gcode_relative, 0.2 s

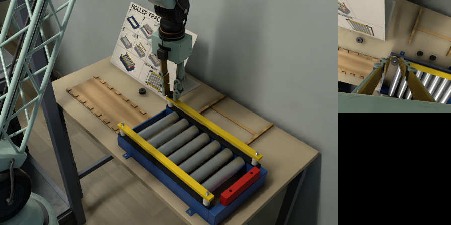R 723 115 137, 0 0 -100, 16 -99 0, 38. Camera -42 -694 990, 52 55 -65, 73 -68 0

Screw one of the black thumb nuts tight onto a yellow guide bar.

G91 G1 X-0.4 Y0.4 Z-0.1 A-0.1 B-0.2 C17.8 S38.0
